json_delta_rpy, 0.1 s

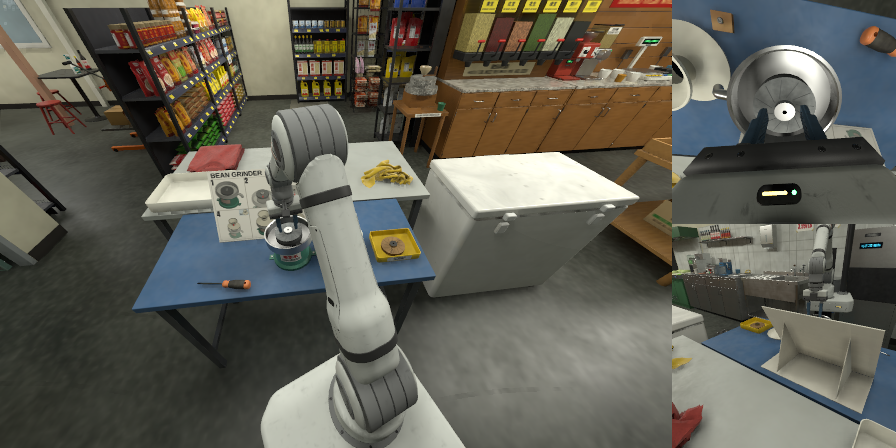R 618 -28 969, 5 1 -100, 14 99 2, 46. Camera -3 110 1558, 64 -35 -68, -48 -88 0

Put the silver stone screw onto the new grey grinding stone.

{"arm": {"position": {"x": -4.9, "y": -2.6, "z": 8.0}, "rotation": {"roll": -0.3, "pitch": 0.9, "yaw": -3.0}}}
